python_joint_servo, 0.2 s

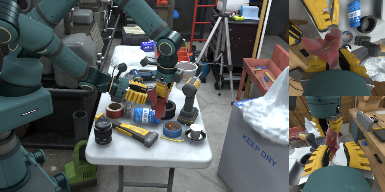R joints -41 70 16 96 -162 48 143, 470 394 258, 66 70 -28, 73 -69 -1, 35. L joints 6 32 -29 92 -14 53 -5, 504 466 258, -12 11 -99, -25 96 14, 0. Torso joints 105. Camera 1095 -239 772, -60 62 -51, 70 72 4
right.servo_j([-0.719, 1.221, 0.287, 1.676, -2.829, 0.841, 2.488])
right.gripper.move(0.035)
left.servo_j([0.097, 0.560, -0.498, 1.601, -0.252, 0.929, -0.087])
left.gripper.move(0.000)
torso.move(0.105)

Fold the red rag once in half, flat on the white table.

right.servo_j([-0.626, 1.244, 0.398, 1.668, -2.856, 0.848, 2.387])
right.gripper.move(0.034)
left.servo_j([0.099, 0.560, -0.498, 1.602, -0.252, 0.928, -0.088])
